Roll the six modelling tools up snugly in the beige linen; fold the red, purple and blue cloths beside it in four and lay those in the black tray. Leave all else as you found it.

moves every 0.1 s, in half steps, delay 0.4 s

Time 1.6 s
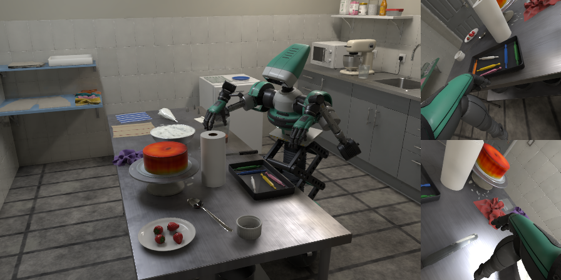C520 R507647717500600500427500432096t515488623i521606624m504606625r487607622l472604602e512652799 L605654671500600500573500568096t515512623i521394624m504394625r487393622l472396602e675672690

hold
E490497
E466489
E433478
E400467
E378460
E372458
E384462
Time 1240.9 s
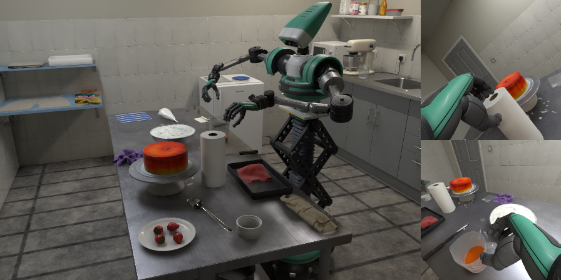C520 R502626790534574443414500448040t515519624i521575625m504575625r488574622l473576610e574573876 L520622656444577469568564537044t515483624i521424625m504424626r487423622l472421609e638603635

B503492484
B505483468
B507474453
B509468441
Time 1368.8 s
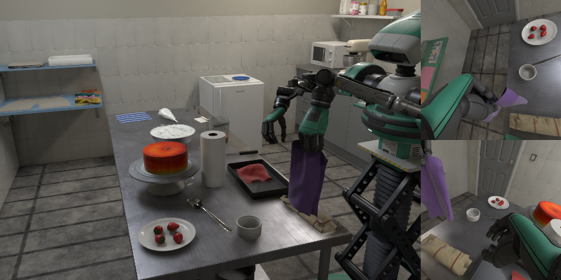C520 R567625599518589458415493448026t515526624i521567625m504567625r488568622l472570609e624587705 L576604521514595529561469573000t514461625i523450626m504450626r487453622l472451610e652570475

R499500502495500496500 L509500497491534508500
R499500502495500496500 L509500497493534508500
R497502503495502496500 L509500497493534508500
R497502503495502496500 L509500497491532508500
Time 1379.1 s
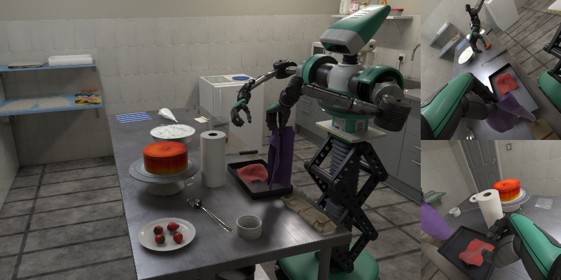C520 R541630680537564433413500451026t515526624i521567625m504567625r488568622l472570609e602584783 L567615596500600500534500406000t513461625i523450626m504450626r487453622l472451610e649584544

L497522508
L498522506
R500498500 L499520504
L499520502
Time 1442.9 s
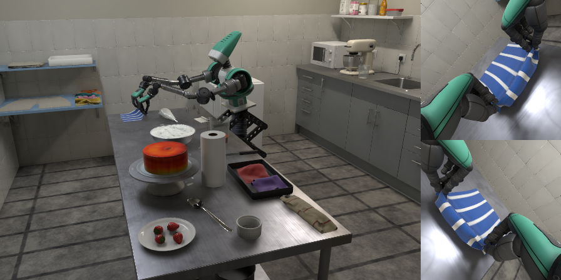C520 R362673926499600499428499430000t514537625i520549625m504550625r487547622l473549609e445640993 L380673888499600499600501499000t515463625i521451625m503453626r488453622l472451609e486643879

R504456501e520424480 L503458503e505438523
R502474501e519430475 L500474500e503446522
R496494499501500498500e516452480 L498494499501500498500
R498506499e506482489 L498506499
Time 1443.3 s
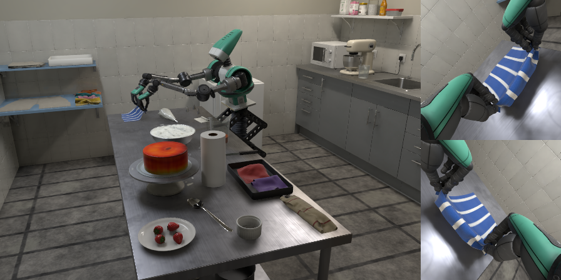C520 R362665926498600498428498430000t514537625i520549625m504550625r487547622l473549609e447630992 L380665888498600499600502499000t515463625i521451625m503453626r488453622l472451609e487634881

hold
hold
R500496500
hold
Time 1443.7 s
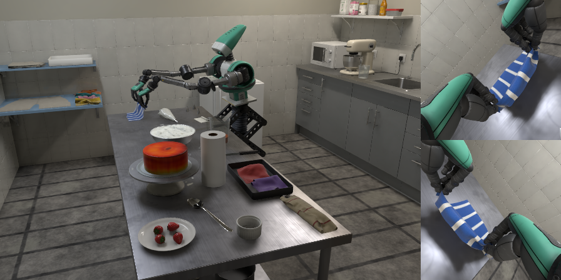C520 R363663926500600499429499430000t514537625i520549625m504550625r487547622l473549609e450620988 L380663888499600500600501498000t515463625i521451625m503453625r488453622l472451609e488627884

hold
hold
hold
hold
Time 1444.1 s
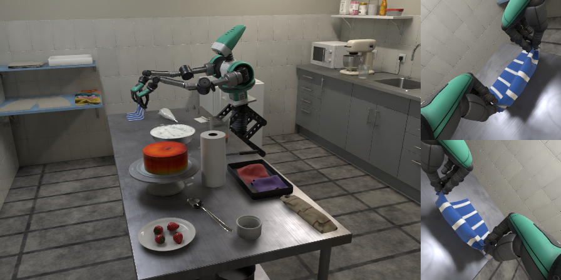C520 R362662926499600499429499430000t514537625i520549625m504550625r487547622l473549609e450620987 L380662888498600499600502498000t515463625i521451625m503453625r488453622l472451609e488627884

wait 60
R502492501 L502492501
R503486503 L502486501
R507474505500502500500 L504474499
R509464505 L504464499
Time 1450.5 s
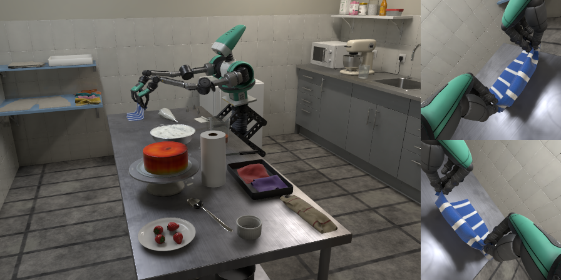C520 R362662926499600499428499430000t514537625i520549625m504550625r487547622l473549609e450620987 L379662888498600499600502498000t515463625i521451625m503453625r488453622l472451609e488627884

R511454506500504500500 L506456500
R511448506499504502500 L508450503
R511444504500504500500 L508446503
R511444504500504500500 L508444503
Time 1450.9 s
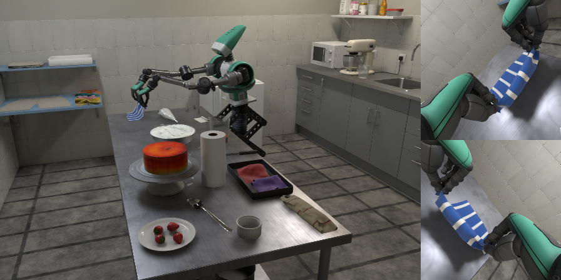C520 R363657926499600499428499431000t514537625i520549625m504550625r487547622l473549609e449621990 L380658888498600499600502498000t515463625i521451625m503453625r488453622l472451609e488626884

R514442503 L508444503
R515444505500502500500 L511442504
R515440505500502500500 L513440505
R516442508 L516440503
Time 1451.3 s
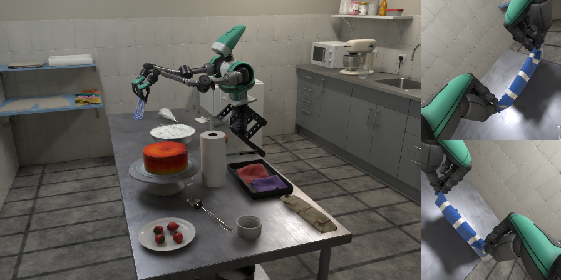C520 R365646927499600498426498433000t514537625i520549625m504550625r487547622l473549609e448620993 L381647888498600499600502499000t515463625i521451625m503453625r488453622l472451609e487621883

R519440507 L514440503
R519438507 L514438503
R521440507 L515438505
R524444511 L519440507
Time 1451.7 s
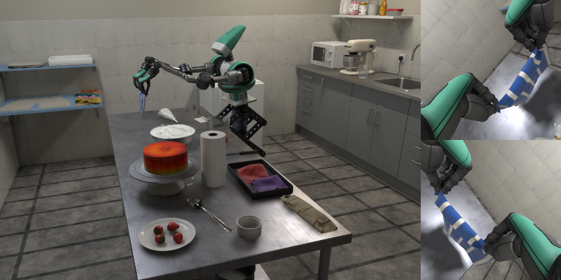C520 R368634928498600499425498434000t514537625i520549625m504550625r487547622l473549609e447617995 L384635889498600499600502498000t515463625i521451625m503453625r488453622l472451609e487617882

R529448513 L528444510
R537450515 L536448511
R547456517 L547454512e514500471
R553462519 L554460515e518506466
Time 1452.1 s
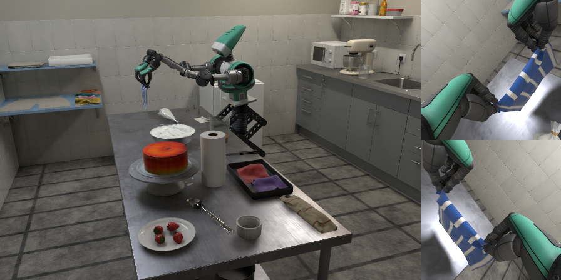C520 R372622930498600498425498434000t514537625i520549625m504550625r487547622l473549609e447613996 L387622890498600499600502498000t515463625i521451625m503453625r488453622l472451609e487611882

R558470521e493512531 L559468519
R562474524 L563474520
R565482527 L567484522
R569490527 L570492523
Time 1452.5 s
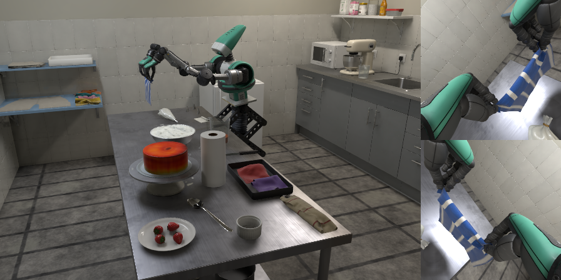C520 R383612934498600498425497434000t514537625i520549625m504550625r487547622l473549609e446615999 L398612893498600499600502498000t515463625i521451625m503453625r488453622l472451609e490611877

R573496526 L572496524
R578500526e499520538 L574498524
R578500526e499506551 L573500526e523516472
R575498529e501492558 L573500526e528502463
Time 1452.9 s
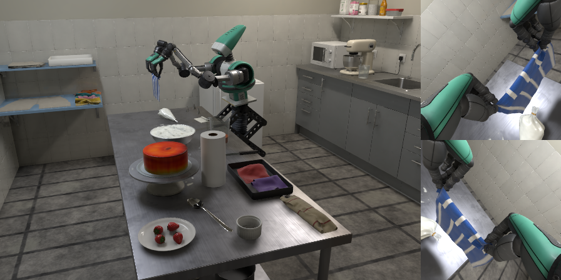C520 R395609938498600498425497434000t514537625i520549625m504550625r487547622l473549609e445619999 L410609898498600499600502498000t515463625i521451625m503453625r488453622l472451609e493616870

R575498529e500484559 L573500526501500498500e536488458
R572498525e503480558 L572500525e536480458
R564500523e505478551 L564500523e532478465
R555500519e506480543 L555498519e529478472
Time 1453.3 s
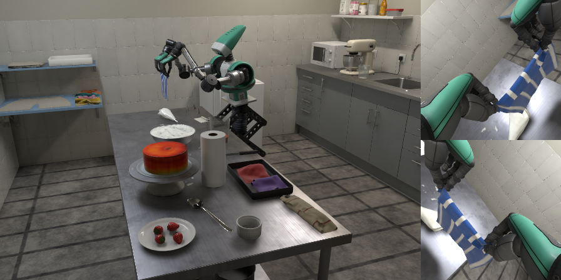C520 R411608944497600498425497434000t514537625i520549625m504550625r487547622l473549609e445622999 L425608903497600499600503499000t515463625i521451625m503453625r488453622l472451609e498619864

R540500514e504484529 L540498512e523482478
R526500509e503488520 L527500507e516486485
R513502505e502494511
L502500501
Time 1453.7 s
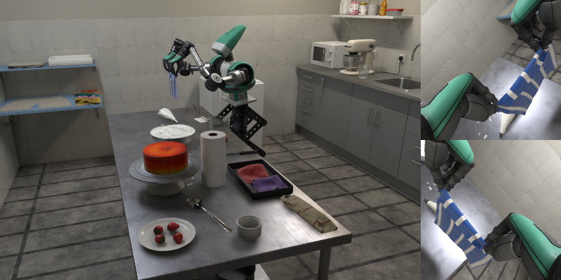C520 R424608949498600498425497434000t514537625i520549625m504550625r487547622l473549609e446618999 L438608908497600499600503499000t515463625i521451625m503453625r488453622l472451609e505615857

L500500500
hold
hold
hold
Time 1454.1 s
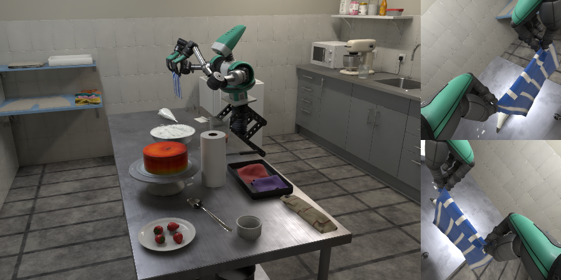C520 R428608950498600498425498434000t514537625i520549625m504550625r487547622l473549609e446616999 L442608909498600499600502499000t515463625i521451625m503453625r488453622l472451609e507613855

hold
R502488501e501496496 L504490499e499498504
R504472501e505484491 L504472499e499490510
R504454501499500502500e510468491 L504456501499500502500e501474515
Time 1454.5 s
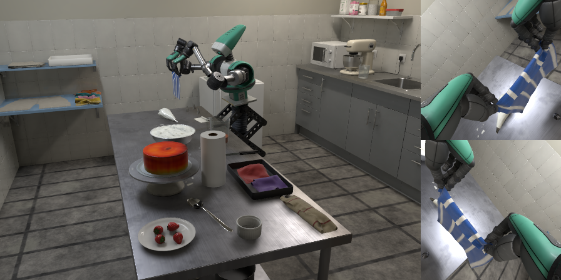C520 R428609950498600499425498434000t514537625i520549625m504550625r487547622l473549609e446616999 L442608909498600500600502499000t515463625i521451625m503453625r488453622l472451609e507613855

R503446503e512460489 L504446501e503462516
R503442503e510456489 L504442501e501460515
R500452500e510460491 L502450501e502464513
R498462499e510464495 L498462499e505468510
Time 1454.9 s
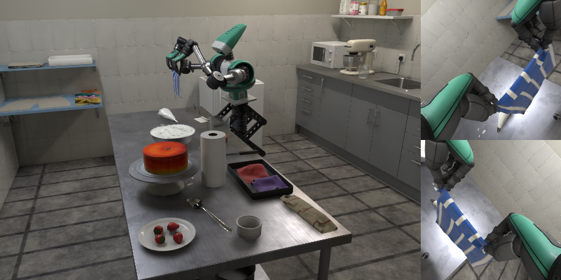C520 R428603950498600498425497434000t514537625i520549625m504550625r487547622l473549609e447613999 L442603909498600500600502499000t515463625i521451625m503453625r488453622l472451609e507610857

R498464499e510464495 L496462499e507466509
R498460499e510464495 L499460497e505466510
R500460500e510464495 L501462498e505470510
R497466501e510468497 L500468500e505472510
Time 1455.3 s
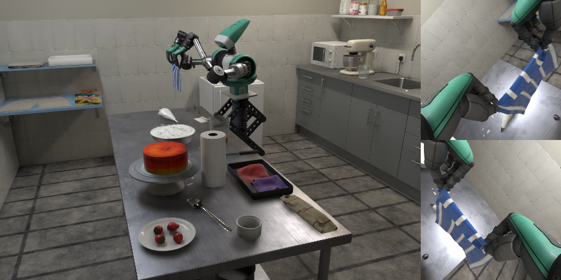C520 R429592950498600498425497434000t514537625i520549625m504550625r487547622l473549609e449604999 L443592909498600499600502499000t515463625i521451625m503453625r488453622l472451609e507602860

R497478501e510478497 L498478499501500498500e506480508
R498494499501500498500e506494496 Le502496507
Re502502494 L498500499
hold
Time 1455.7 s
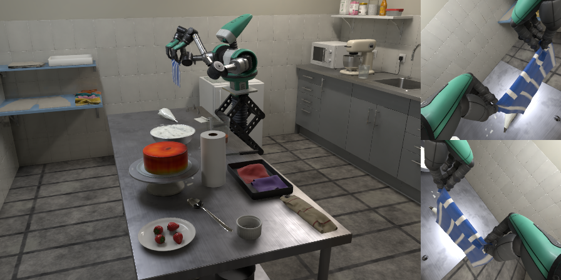C520 R428584950498600498425497434000t514537625i520549625m504550625r487547622l473549609e451597999 L442584909498600499600502499000t515463625i521451625m503453625r488453622l472451609e508595862

hold
hold
hold
hold
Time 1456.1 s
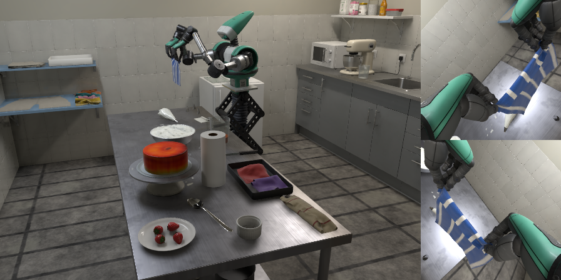C520 R428584950499600499425498434000t514537625i520549625m504550625r487547622l473549609e452596999 L442584909499600500600501499000t515463625i521451625m503453625r488453622l472451609e508594863

hold
hold
hold
hold
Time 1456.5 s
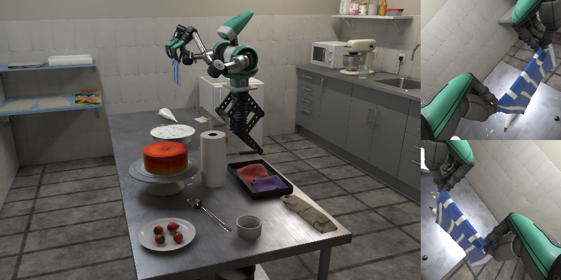C520 R428584950499600499425498434000t514537625i520549625m504550625r487547622l473549609e452596999 L442584909499600500600501499000t515463625i521451625m503453625r488453622l472451609e508594863

hold
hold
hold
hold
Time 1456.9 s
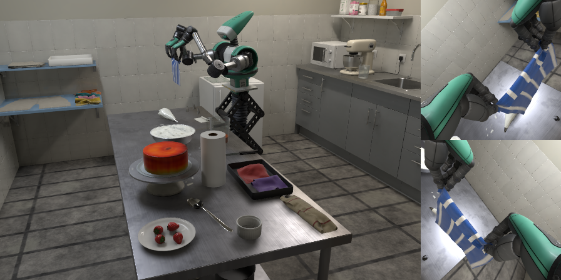C520 R428584950499600499425498434000t514537625i520549625m504550625r487547622l473549609e452596999 L442584909499600500600501499000t515463625i521451625m503453625r488453622l472451609e508594863

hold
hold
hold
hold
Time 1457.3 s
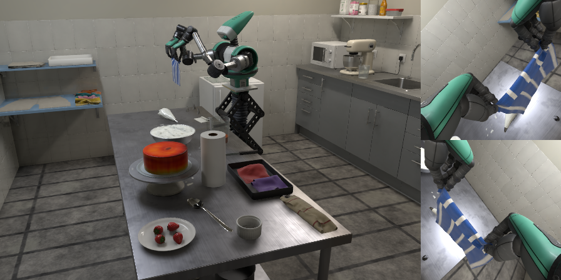C520 R428584950499600499425498434000t514537625i520549625m504550625r487547622l473549609e452596999 L442584909498600500600502499000t515463625i521451625m503453625r488453622l472451609e508594863

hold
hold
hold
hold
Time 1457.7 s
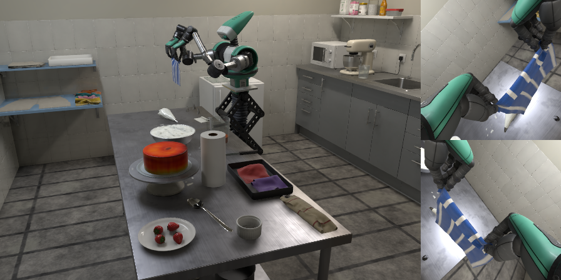C520 R428584950499600498425498434000t514537625i520549625m504550625r487547622l473549609e452596999 L442584909498600500600502499000t515463625i521451625m503453625r488453622l472451609e508594863

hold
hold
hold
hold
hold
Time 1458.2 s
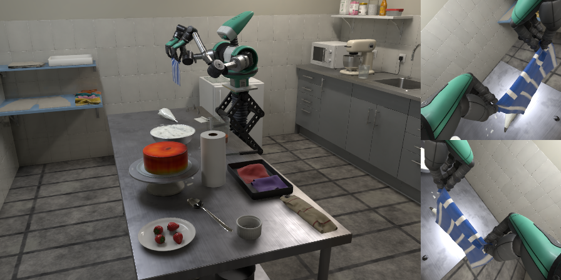C520 R428584950499600498425498434000t514537625i520549625m504550625r487547622l473549609e452596999 L442584909498600500600502499000t515463625i521451625m503453625r488453622l472451609e508594863

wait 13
B500503500
B500508500
L501500496 B500513500
B500517500
B500521500
R501500498 B500525500
B500530500
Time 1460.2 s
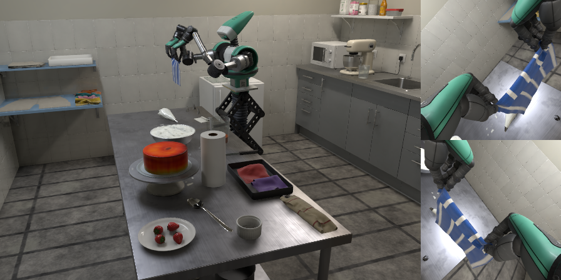C520 R429584947499600498425498434000t514537625i520549625m504550625r487547622l473549609e453596999 L443584906499600500600501499000t515463625i521451625m503453625r488453622l472451609e509594860

B499534500
B499537500
B500541500
B500545500
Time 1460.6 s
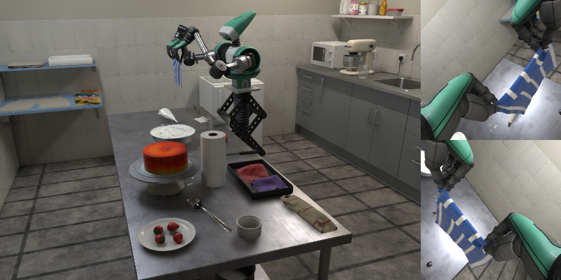C520 R432584938499600498425498434000t514537625i520549625m504550625r487547622l473549609e457596999 L446584897499600500600501499000t515463625i521451625m503453625r488453622l472451609e513594851

B499548500
B499551500
B500554499
B500556499
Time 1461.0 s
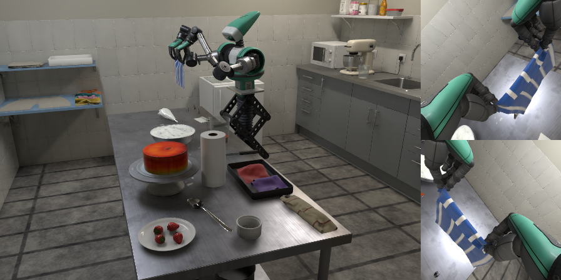C520 R438584922499600498425498434000t514537625i520549625m504550625r487547622l473549609e462596998 L452584881498600500600502499000t515463625i521451625m503453625r488453622l472451609e519594835

B500559500
B499561500
B499563500
B499564500
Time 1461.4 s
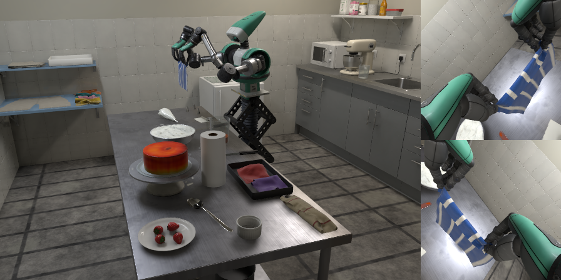C520 R446584901498600498425498434000t514537625i520549625m504550625r487547622l473549609e470596977 L460584860498600500600502498000t515463625i521451625m503453625r488453622l472451609e526594814

B500565500
B500566500
B500567500
B499567499
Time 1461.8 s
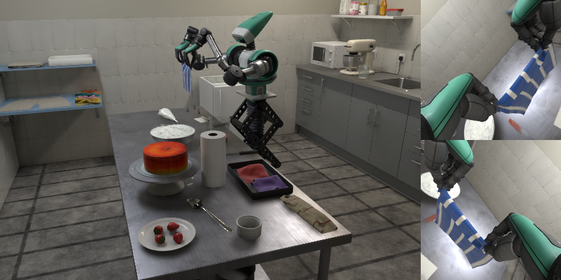C520 R456584873498600498425498434000t514537625i520549625m504550625r487547622l473549609e479596952 L470584832498600500600502498000t515463625i521451625m503453625r488453622l472451609e535594789

B499567499
B499567500
B500566500
B500565500
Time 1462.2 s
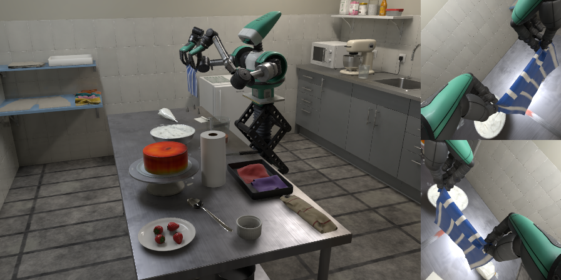C520 R464584850499600499425498434000t514537625i520549625m504550625r487547622l473549609e489596926 L478584809499600500600501498000t515463625i521451625m503453625r488453622l472451609e544594763

B500564500
B499562500
B499560500
B499559500
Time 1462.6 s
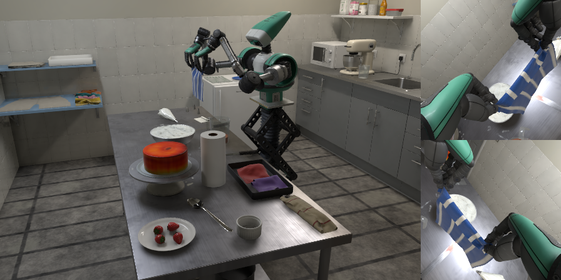C520 R474584824498600498425498434000t514537625i520549625m504550625r487547622l473549609e498596900 L488584783498600500600502498000t515463625i521451625m503453625r488453622l472451609e554594737

B500556500
B500553500
B500550500
B499548499
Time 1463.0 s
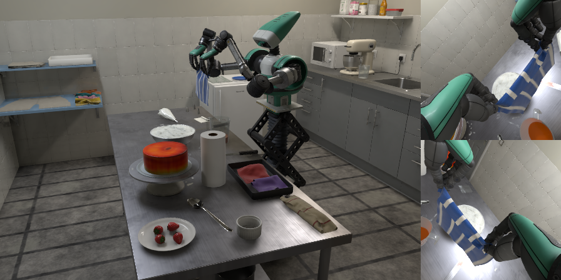C520 R482584800498600499425498434000t514537625i520549625m504550625r487547622l473549609e507596876 L496584759498600500600502498000t515463625i521451625m503453625r488453622l472451609e562594713

B499544499
B499541500
B500537500
B500533500
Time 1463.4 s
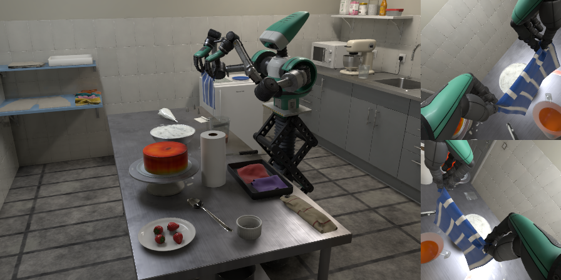C520 R489584780499600499425498434000t514537625i520549625m504550625r487547622l473549609e514596856 L503584739499600500600501498000t515463625i521451625m503453625r488453622l472451609e570594693

B500529500
B500525500
B500520500
B500516500
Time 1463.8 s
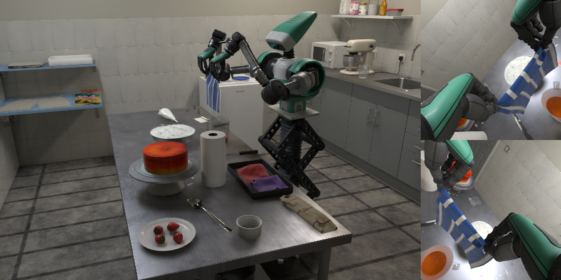C520 R495584763498600499425498434000t514537625i520549625m504550625r487547622l473549609e520596841 L509584722498600500600502498000t515463625i521451625m503453625r488453622l472451609e575594678

B500512500
B500507500
hold
B500503500
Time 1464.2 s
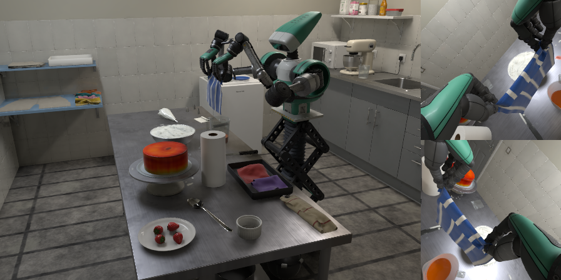C520 R498584756498600499425498434000t514537625i520549625m504550625r487547622l473549609e523596833 L512584715498600500600502498000t515463625i521451625m503453625r488453622l472451609e578594670

B500507500
B500512500
B500516500
B500521500
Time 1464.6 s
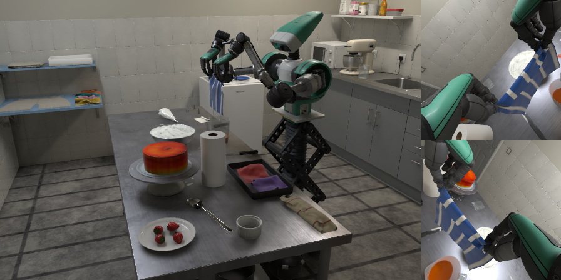C520 R498584755499600498425498434000t514537625i520549625m504550625r487547622l473549609e523596831 L512584714498600500600502498000t515463625i521451625m503453625r488453622l472451609e579594668

B500525500
B500530500
B500534500
B500538501
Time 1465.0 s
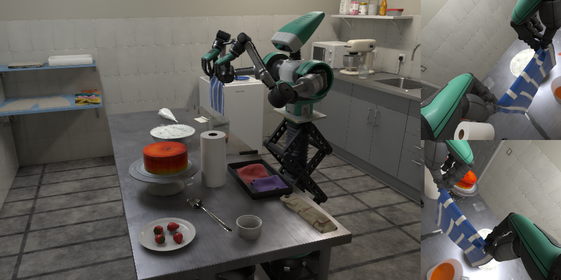C520 R501584749499600498425498434000t514537625i520549625m504550625r487547622l473549609e525596825 L515584708499600500600501498000t515463625i521451625m503453625r488453622l472451609e581594662

B500542501
B500546500
B500550500
B500553501
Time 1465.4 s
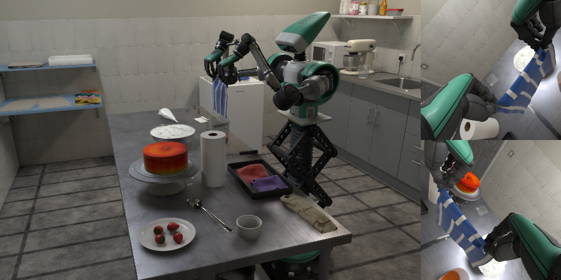C520 R505584736499600498425498434000t514537625i520549625m504550625r487547622l473549609e530596811 L519584695499600500600501498000t515463625i521451625m503453625r488453622l472451609e585594648

B500555501
B500558500
B500560500
B500562500
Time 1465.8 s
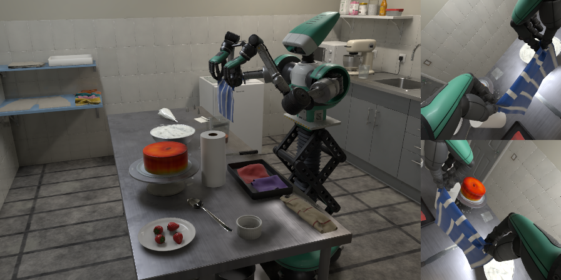C520 R512584716499600498425498434000t514537625i520549625m504550625r487547622l473549609e537596792 L526584675499600500600501498000t515463625i521451625m503453625r488453622l472451609e592594629

B500564501
B500566501
B500566501
B500566500
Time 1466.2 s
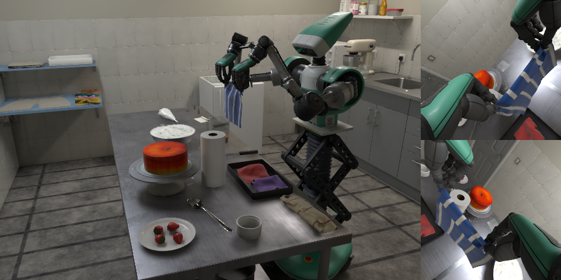C520 R520584692499600498425498434000t514537625i520549625m504550625r487547622l473549609e545596768 L534584651498600500600502499000t515463625i521451625m503453625r488453622l472451609e601594606

B500567500
B500567501
B499567501
B499566501
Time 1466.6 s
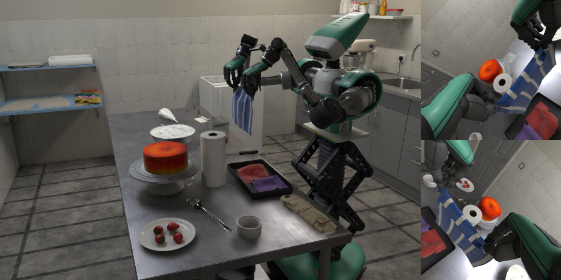C520 R530584666498600499425498434000t514537625i520549625m504550625r487547622l473549609e554596742 L544584625498600500600502499000t515463625i521451625m503453626r488453622l472451609e610594579

B500565500
B501563500
B500561501
B500559501
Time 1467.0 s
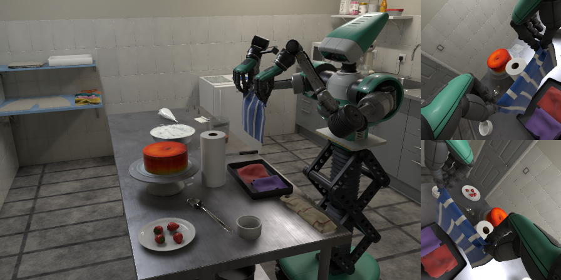C520 R541584636498600499425498434000t514537625i520549625m504550625r487547622l473549609e564596716 L555584595498600500600502499000t515463625i521451625m503453626r488453622l472451609e620594553

B500557500
B500554500
B500551501
B500547501
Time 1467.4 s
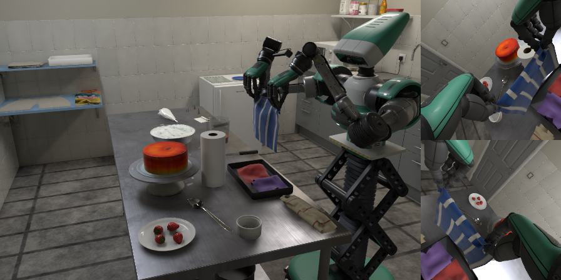C520 R548584615499600499425498434000t514537625i520549625m504550625r487547622l473549609e572596691 L562584574499600500600501499000t515463625i521451625m503453626r488453622l472451609e629594529

B500544500
B500540500
B500537500
B500532501
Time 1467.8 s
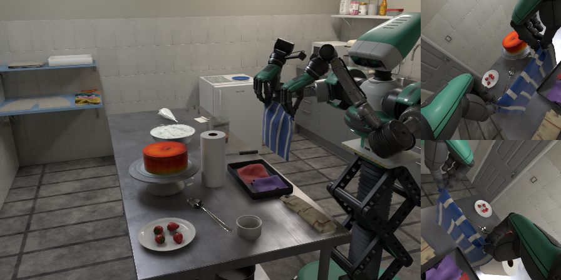C520 R556584592498600499425498434000t514537625i520549625m504550625r487547622l473549609e579596671 L571584551498600500600502499000t515463625i521451625m503453626r488453622l472451609e636594508

B500528500
B500524500
B500519500
B500514500
